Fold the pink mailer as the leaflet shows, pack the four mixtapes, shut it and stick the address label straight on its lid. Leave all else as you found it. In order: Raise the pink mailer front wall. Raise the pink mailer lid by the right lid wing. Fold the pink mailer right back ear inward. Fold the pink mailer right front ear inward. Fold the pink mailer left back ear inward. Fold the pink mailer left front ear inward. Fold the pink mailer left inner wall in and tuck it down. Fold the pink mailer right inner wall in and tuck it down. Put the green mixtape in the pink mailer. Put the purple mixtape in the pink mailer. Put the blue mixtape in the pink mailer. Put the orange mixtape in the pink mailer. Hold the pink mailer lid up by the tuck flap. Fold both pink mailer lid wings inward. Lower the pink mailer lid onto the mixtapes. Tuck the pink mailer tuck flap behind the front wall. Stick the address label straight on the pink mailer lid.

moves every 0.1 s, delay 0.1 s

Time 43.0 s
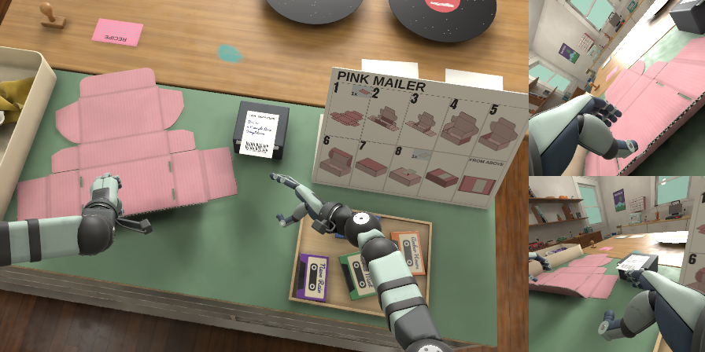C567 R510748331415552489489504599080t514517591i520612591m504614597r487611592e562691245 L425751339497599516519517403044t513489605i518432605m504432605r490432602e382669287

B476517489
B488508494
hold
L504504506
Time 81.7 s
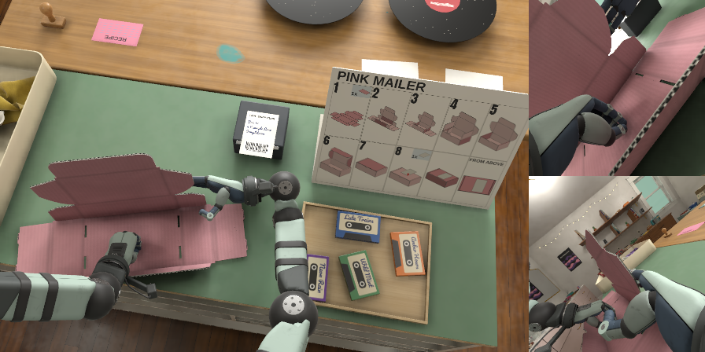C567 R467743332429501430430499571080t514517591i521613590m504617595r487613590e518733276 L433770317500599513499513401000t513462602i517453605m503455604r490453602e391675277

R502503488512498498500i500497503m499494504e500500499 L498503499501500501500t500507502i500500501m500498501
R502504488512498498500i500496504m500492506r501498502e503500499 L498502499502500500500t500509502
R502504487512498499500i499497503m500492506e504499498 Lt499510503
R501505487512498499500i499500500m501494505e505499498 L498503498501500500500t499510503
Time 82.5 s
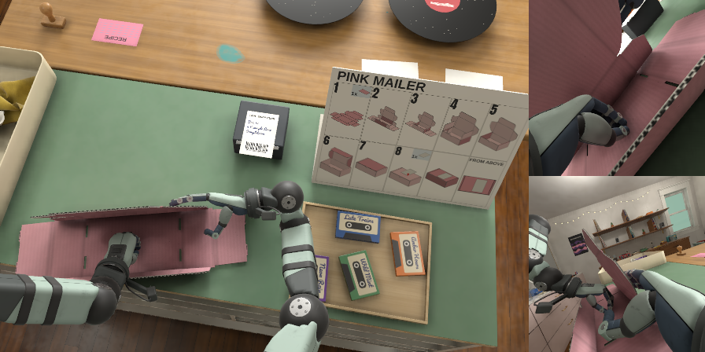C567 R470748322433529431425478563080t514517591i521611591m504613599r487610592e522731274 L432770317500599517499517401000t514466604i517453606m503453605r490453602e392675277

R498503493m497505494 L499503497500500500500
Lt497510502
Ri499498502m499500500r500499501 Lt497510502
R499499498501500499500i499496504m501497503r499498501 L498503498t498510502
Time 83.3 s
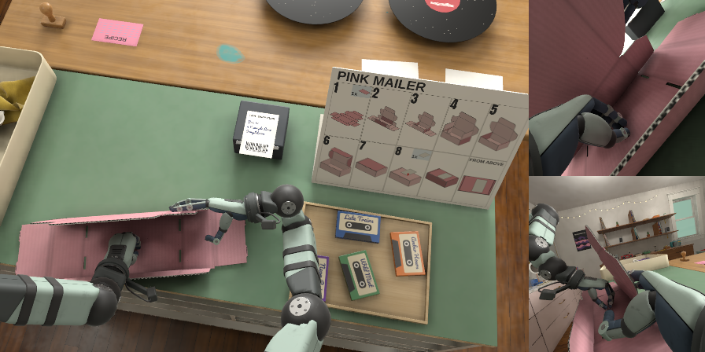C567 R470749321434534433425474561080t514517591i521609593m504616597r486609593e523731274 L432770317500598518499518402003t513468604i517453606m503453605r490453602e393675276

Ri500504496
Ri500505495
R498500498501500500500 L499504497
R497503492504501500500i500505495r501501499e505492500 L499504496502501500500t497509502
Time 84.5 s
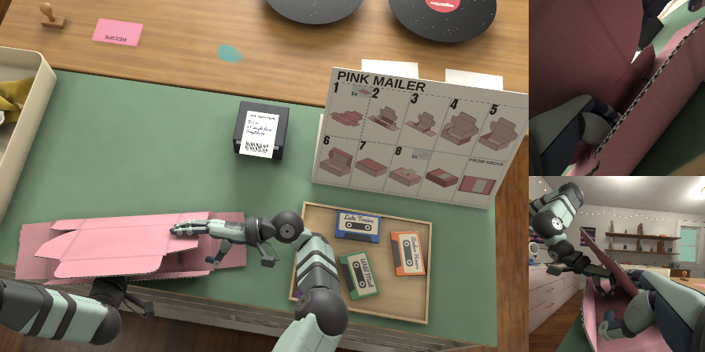C567 R469760311432554450427454550080t514517591i521613590m505615597r487610592e528713274 L433770315502594535494535406000t511466604i517453606m503453605r490453602e402677276

R499507497m498494505 L499504497502500500500t500513503
Ri500500499m497492505r499497501 Lt500515503
Ri500502498m496491505 Lt501516503
Ri500505495m495493504 Lt501517503
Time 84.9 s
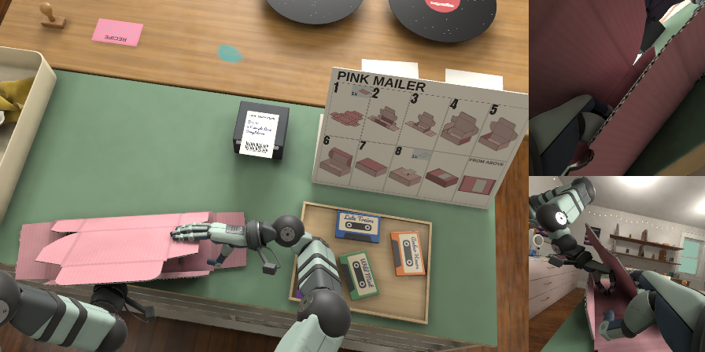C567 R470761311432557454427450546080t514517591i521612590m504616597r487610592e529714274 L433770314502593538494538408000t511464603i517453606m503453605r490453602e404678276

Rm495494503r500499502
Ri500504496m495494502r501498503 Lt501518504
Ri500499501m497495502r502496504 Lt502518504
Ri500497503m499493504r502497503 Lt502519504
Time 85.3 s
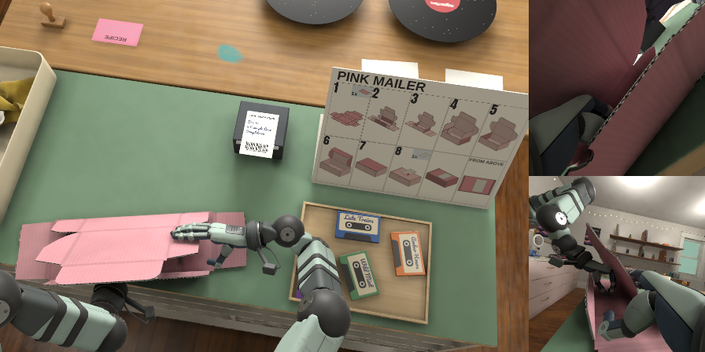C567 R470761311432557454427450545080t514517591i521616587m501616596r487611592e529714274 L433770314502592538494538408000t512465604i517453606m503453605r490453602e404678276

R499502498i500496503m501491505r502496503 Lm500500501
Rm503489507 Lt502520503
Ri500497502m504489507r500498501
Ri500497503m504491507r499501498
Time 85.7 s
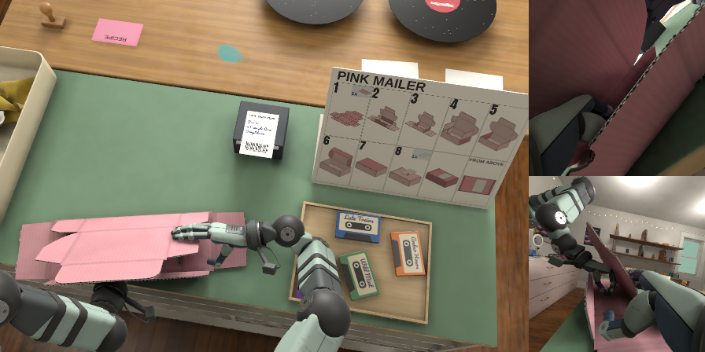C567 R470761311432557454427450546080t514517591i521612590m503615596r488610593e529714274 L432770314502592538494538408000t512466604i517453606m503453606r490453602e404678276

Ri500497503m504491507r497503496 Lt503521503
Ri499496503m503490507r496503496
Ri499496503m501489507r499500499 Lm500501499
Ri498496503m500491505r501499502
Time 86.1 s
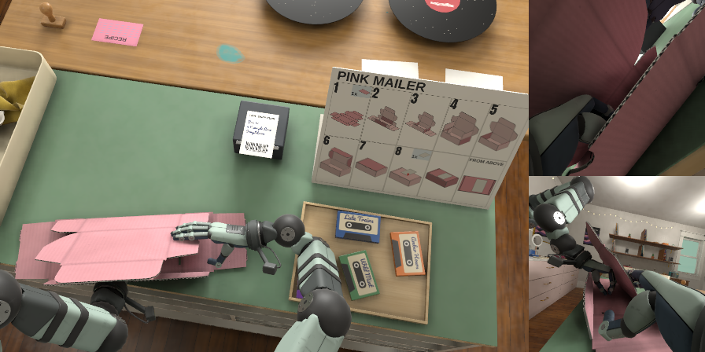C567 R470761311432557454427450546080t514517591i521611591m505616598r485612589e529714273 L432769314502592539494539408001t512467604i517453606m503453606r490453602e404678276

Ri497497503m498494503r502498503
Ri497497502m497496501 Lt503521503
Ri498498502m497497501 Lm500499500
Rm497496501
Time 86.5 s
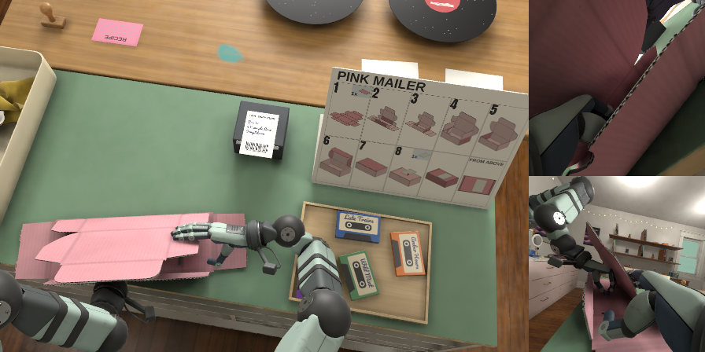C567 R470761311432557454427450546080t514517591i520612591m503616596r487611592e529714274 L432769315502592539494539408001t512467604i517453606m503454605r490453602e404678276

Ri500497502m498494503 Lt504521503
Ri501498501m500492504
Ri502500500m501491506r500499500
Ri502498501m502492506
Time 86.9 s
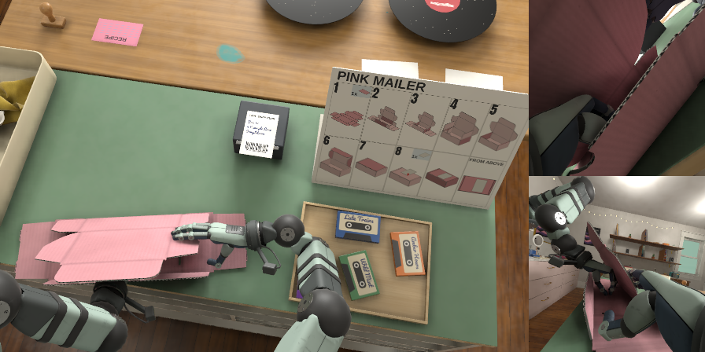C567 R470761311432557453426450546080t514517591i521613590m503615596r487611592e529714274 L432769315502592539494539408002t513467604i517453606m503453605r490453602e404678276

Ri502497502m502495506r501498500
Ri501496503m502494505r501499501
Ri500496504m502492506
Ri499495505m501490506r500499502
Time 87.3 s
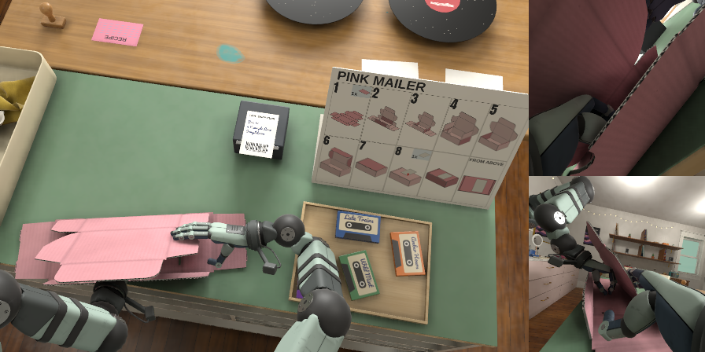C567 R470761311432557454427450546080t514517591i522612590m504616597r488610592e529714273 L432769315502592539494539408002t513467604i517453606m503453605r490453602e404678276

Ri498495505m500491505r499499502
Ri497494504m499493504
R498498497496499499500i497497502m498495502r499500500 Lm500501500
R499494497491500499500i498503497m498496501r500501499
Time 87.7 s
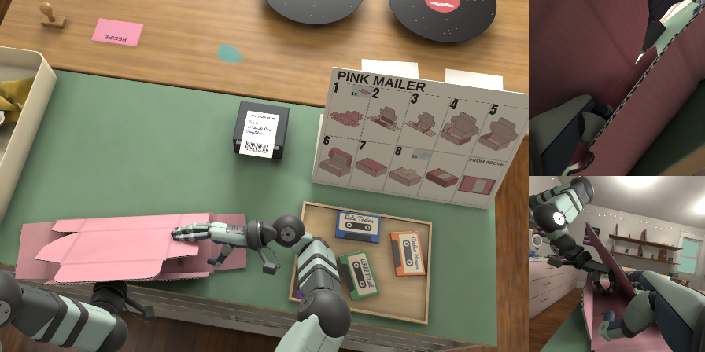C567 R470761311432556453427451547080t514517591i520609593m503614598r487609594e529714273 L432769315502592539494539408002t513467604i517453606m503453605r490453602e404678276

R498489499487501499500i499506495m499498500e507498495
R497485501485502499500i501506495m501499499e510496493
R498483503484502500500i502505495m503501499e509501494
R498484505484501501500i502500500m504502499e506509496 Lt503518502m500499500
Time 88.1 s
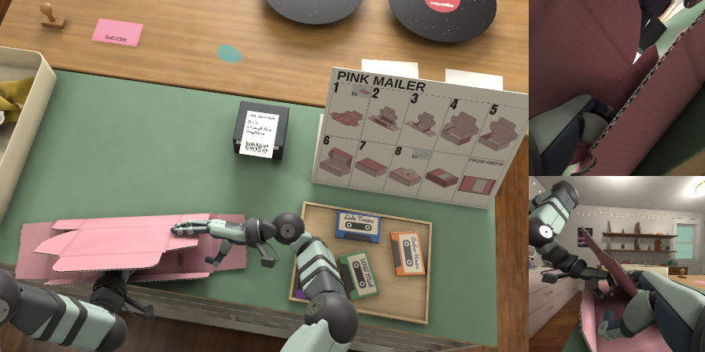C567 R469755311430545444428462558080t514517591i520614589m503614597r487610593e533713271 L432769315502592538494539408003t514469604i517453606m503454605r490453602e404678276

R499484510484501502500i501498502m505500502 Lt502518502
R500485512484501502500m503497504 Lt502517502
R500487513484500502500m500497503r500500499
R499489513484500502500m497498502r500499500 Lt502516503
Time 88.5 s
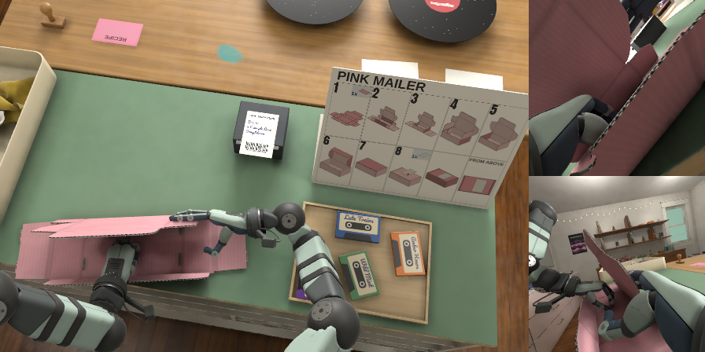C567 R469748317429529436430475566080t514517591i521612591m507614599r487611592e533720270 L432769315502592538494538408004t514470604i517453606m503453605r490453602e403678276

R499491512484501503500m494500500
R499491513484501505500m492501499 Lt501515503
R499493514485501505500m493501497
R500494514485501505500m496504495 Lt501515503
